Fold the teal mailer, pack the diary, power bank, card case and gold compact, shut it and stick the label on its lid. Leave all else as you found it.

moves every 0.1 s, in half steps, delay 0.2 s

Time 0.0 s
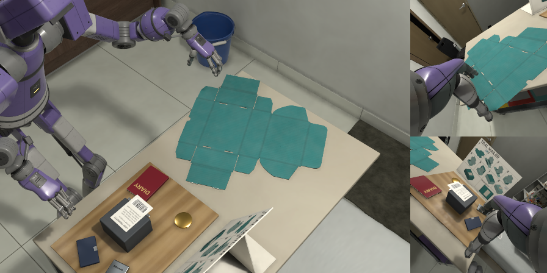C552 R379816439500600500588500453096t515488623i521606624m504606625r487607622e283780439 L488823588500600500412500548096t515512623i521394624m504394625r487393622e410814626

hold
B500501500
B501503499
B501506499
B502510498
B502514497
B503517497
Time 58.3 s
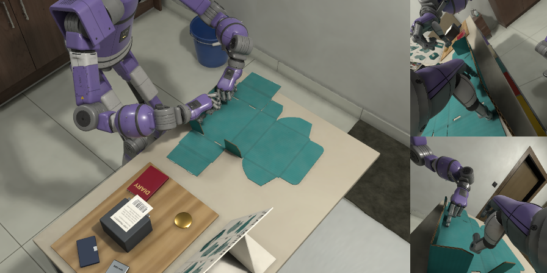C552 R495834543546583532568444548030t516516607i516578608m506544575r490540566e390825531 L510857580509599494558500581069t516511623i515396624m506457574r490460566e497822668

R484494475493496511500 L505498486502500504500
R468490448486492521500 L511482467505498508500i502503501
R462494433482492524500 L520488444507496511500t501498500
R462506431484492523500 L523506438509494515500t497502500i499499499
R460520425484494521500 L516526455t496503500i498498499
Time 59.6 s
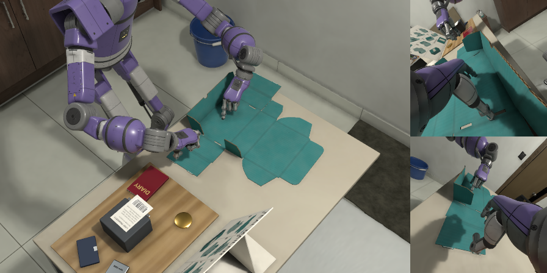C552 R473848505510599508576488564030t516516607i516578608m506544575r490540566e389810517 L514857567500600499556501583070t519512623i516397625m506457574r490460566e500820651

R502516494496500502500
Lt490494501
Lt490494500
Lt489493500i499499499
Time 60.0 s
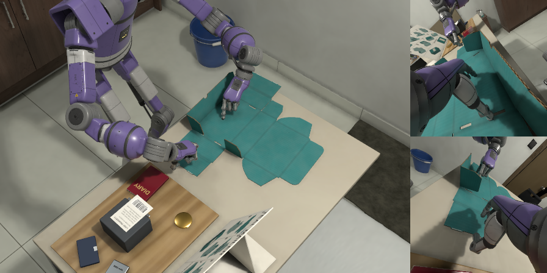C552 R472856503506600504576493565030t516516607i516578608m506544575r490540566e389811517 L514857568500600499555501583070t518512623i515397624m506457574r490460566e500820651

Lt489493500
R504504496 Lt488492500
R505504494 Li499501500
Lt488492500i499504501
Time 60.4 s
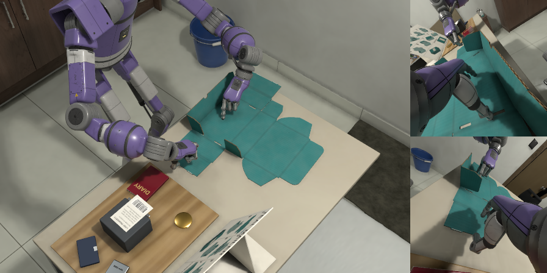C552 R472856503505600503576494565030t516516607i516578608m506544575r490540566e389811517 L514858568500600499555501584071t517512623i515396624m506457574r490460566e500820651

Lt487493500i499506502
Li499508503
Li500510503
Lt486492500i500511503
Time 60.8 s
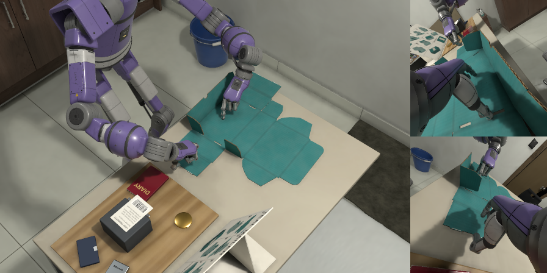C552 R472856503505600503576494565030t516516607i516578608m506544575r490540566e390811517 L514858568500600499555500584070t517511623i515395624m506457574r490460566e500820652

hold
R504514498 Li500511502
R506536498500500502500 Lt486491500i500511502
R508544499498500504500 Lt486491500i500512502
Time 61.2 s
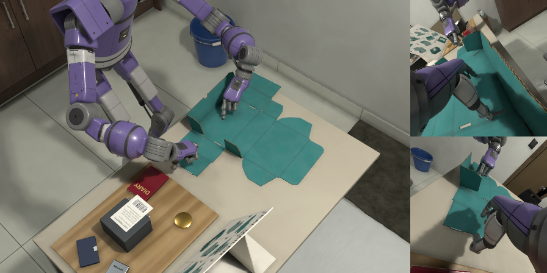C552 R472856503506600503576494565030t516516607i516578608m506544575r490540566e390811517 L514858568500600499555501584071t517512623i515397625m506457574r490460566e500820652

R513526507 Lt487491500i500513503
R515508511 Li500514503
R513508511 Lt488491500
R511504507506500496500
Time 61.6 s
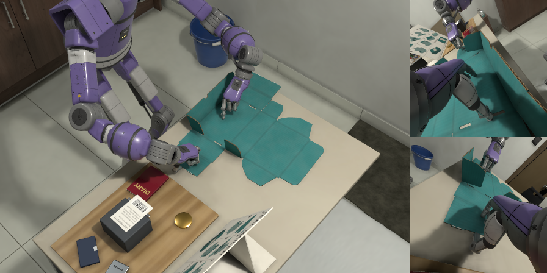C552 R473861504504600502576495565029t516516607i516577607m506544575r490540566e392813519 L514857568500600499555501584071t517512623i515397624m506457574r490460566e500820652

R508498505515500483500t500501500 Lt489492500
R506492503522498474500
R504484504526498472500 Lt491492500
R506478503526500472500t500503499 Lt492492501
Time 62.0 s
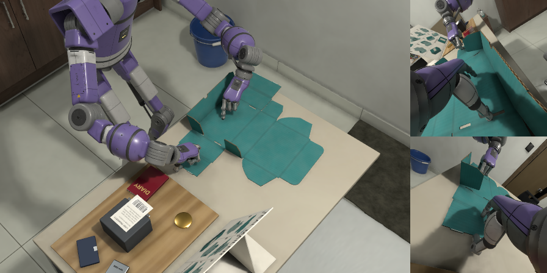C552 R474860504512599508575485564032t516514608i516578608m506544575r490540566e391814519 L514858568499600499555501584071t517512622i515397624m506457574r490460566e500820652

R508474503526500472500t500504498 Lt494493501
R511468509518500478500e494504502 Lt493492501
R518458523509500491500t501505497 Lt498492501i501513503
R525454532t501505497 Lt495491501
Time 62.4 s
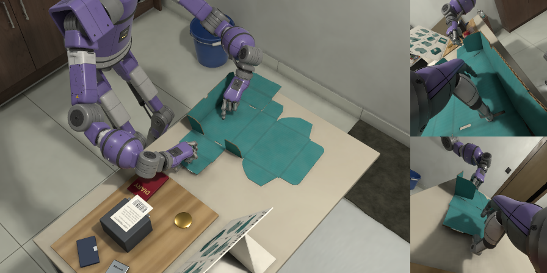C552 R474854505532591526569459560032t515514608i516578608m506544575r490540566e389816521 L514857567499600498555502583071t517514622i515398625m506457574r490460566e500820652

R529462536t502505498 Lt495492501
R529468538500500502500 Lt500493502
R531468540498500504500 Lt495492501
R531460538497500506500 Lt497492501
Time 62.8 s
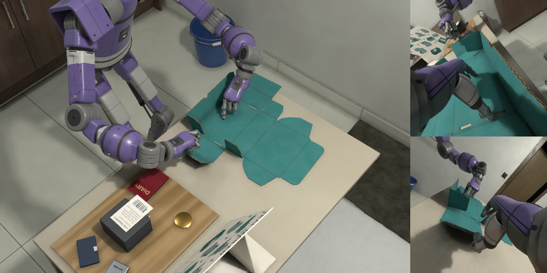C552 R478843511531591526569459560027t515519606i516578608m506544575r490540566e388814520 L514857567500600498555502583071t518513622i515398625m506457574r490460566e500820651

R533448537497500506500t500498501 Lt495492501
R535452541497500506500t500497501 Lt494492501
R542456547495500506500 Li500514503
R546462550495500506500
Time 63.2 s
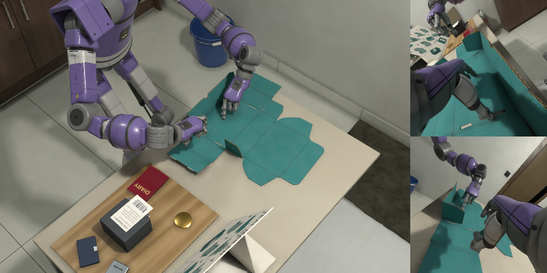C552 R485834520527594523571465561028t516518606i516578608m506544575r490540566e391813518 L515857567500600498555502583072t518513622i515397625m506457574r490460566e500820651

R549468556495500506500
R538464543496500504500t499499500
R513444511498500502500 Li500514503
R495444488
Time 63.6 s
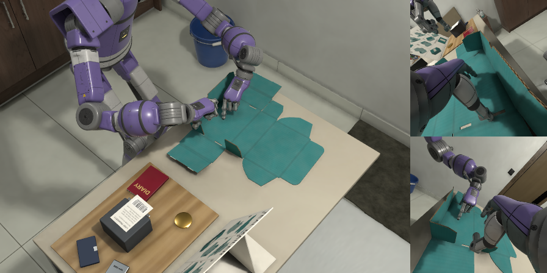C552 R493825531523596519573471562029t516517607i516578608m506544575r490540566e400811518 L514858567500600498555502583072t518513622i515397625m506457574r490460566e500820651

R495468486
hold
hold
hold
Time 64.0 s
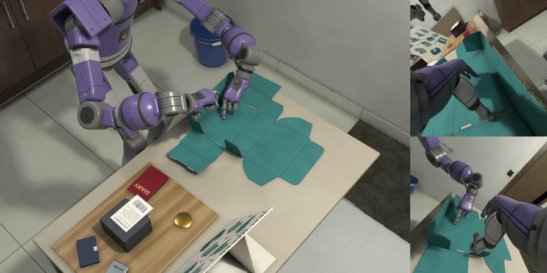C552 R492818529522596518573471562030t516516607i516578608m506544575r490540566e400808516 L514857567500600498555502583072t518514622i515398625m506457574r490460566e500820651

hold
hold
hold
Lt494491502
hold
hold
hold
Lt494491501
hold
hold
hold
R504502498
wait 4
Lt493491502
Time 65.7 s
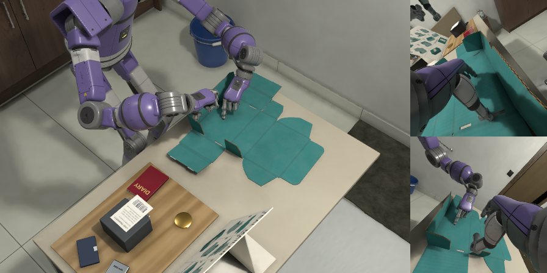C552 R492818529523596518573471562030t516516607i516578608m506544575r490540566e400808516 L514857567499600498555502583072t517514622i515398625m506457574r490460566e500820651

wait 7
R481524469498500502500
R459546439496500504500
R450558426497500506500 Lt493491501
R454560428497500506500
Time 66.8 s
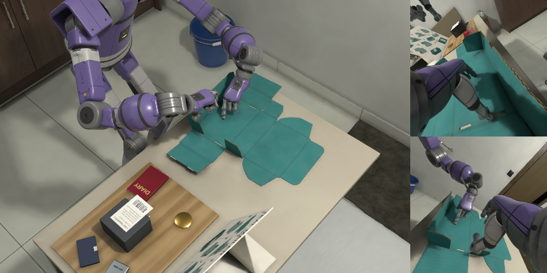C552 R490819527522596518573472563030t516516607i516578608m506544575r490540566e399808516 L514857567499600498555502583071t517514622i515398625m506457574r490460566e500820651

R458566433495500506500
R463572439495500508500
R468578446495500508500
R475578460495500506500
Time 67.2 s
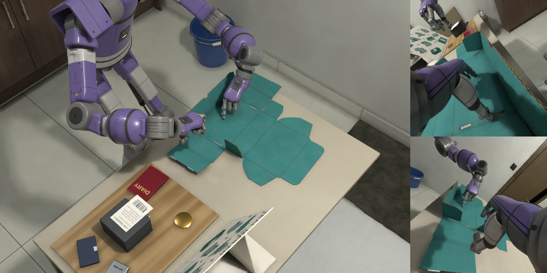C552 R478834510518597514574477564030t516516607i516578608m506544575r490540566e390808515 L514857567500600498555502583071t517513622i515398625m506457574r490460566e500820652

R482578473
R491572487496500504500
R498570494
R504562500e505512510
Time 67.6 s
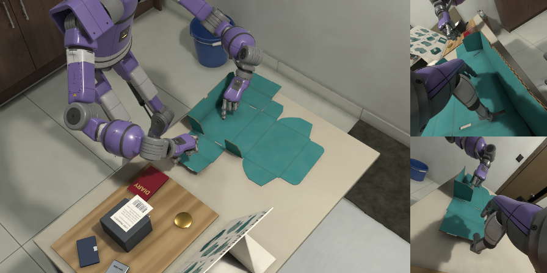C552 R473848503514598512574481564030t516516607i516578608m506544575r490540566e389810516 L514857567499600498555502583072t517514622i515398625m506457574r490460566e500820652

R517538517500502500500
R529508530
R522482526504500496500
R511464513507500491500
